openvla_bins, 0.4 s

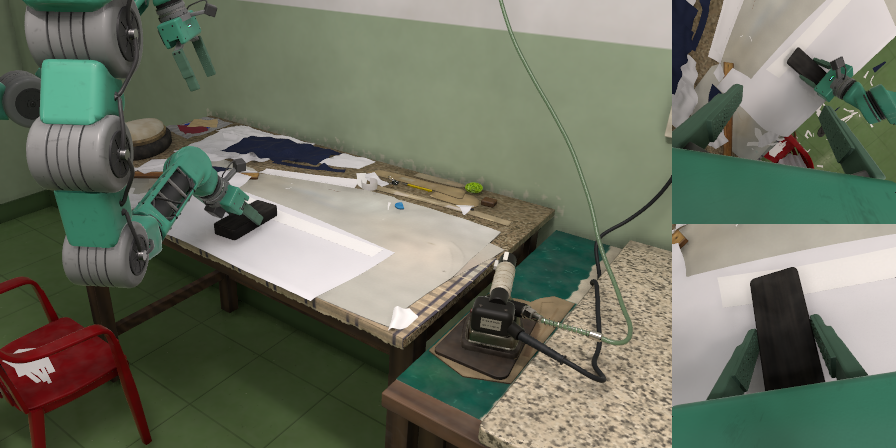R -213 -18 1479, 38 39 84, 84 24 -49, 66. L -307 -335 1423, 33 84 43, -14 49 -86, 104. Camera 1449, 0 -90 -44

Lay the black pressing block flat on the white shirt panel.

129 128 128 127 126 127 220 128 128 128 128 128 128 255
